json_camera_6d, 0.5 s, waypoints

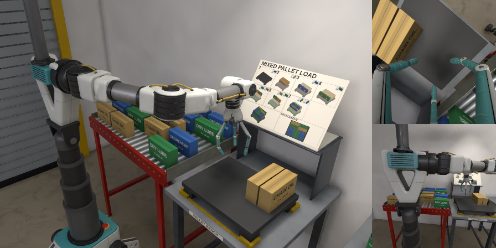R 214 115 1303, 9 92 38, -74 -19 64, 99, tips 0 -55 200, 49 29 200, -49 28 199. Base. Camera 1674, 0 -89 -46
{"arm": {"position": [0.214, 0.115, 1.303], "rotation": [-0.664, 0.346, -0.663, -0.742, -0.192, 0.642], "gripper": 0.099, "thumb": [0.000, -0.055, 0.200], "index": [0.049, 0.029, 0.200], "middle": [-0.049, 0.028, 0.199]}, "base": [0.000, 0.000, 0.000]}

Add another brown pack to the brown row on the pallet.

{"arm": {"position": [0.061, 0.056, 1.432], "rotation": [-0.200, 0.464, -0.863, -0.980, -0.082, 0.183], "gripper": 0.103, "thumb": [0.000, -0.057, 0.200], "index": [0.050, 0.029, 0.200], "middle": [-0.050, 0.029, 0.199]}, "base": [0.000, 0.000, 0.000]}
